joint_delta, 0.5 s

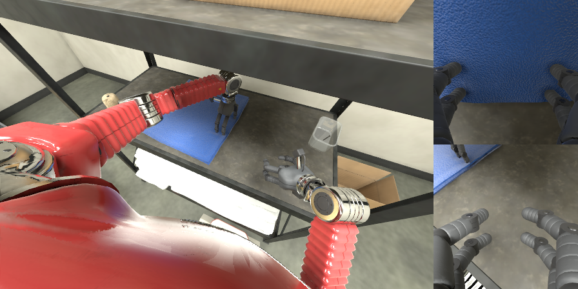R joints -9 -1 -17 138 14 -83 71, 399 -50 961, 59 47 -65, 62 -79 -1, 40, tips 18 -28 147, 18 28 147, -18 27 147, -18 -27 147. L joints 58 27 -61 72 -121 91 32, 586 208 879, 0 0 -100, 100 -8 0, 108, tips 19 62 147, 18 -62 147, -18 -62 147, -18 62 147. Torso joints 522. Head 25 54. Camera 85 31 1436, 53 24 -81, 42 -91 0

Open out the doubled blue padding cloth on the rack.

R501500500499500500500501t500500500i500500500m500500500r500500500 L511418478470481502553501t499500500i500500500m500501500r500500500
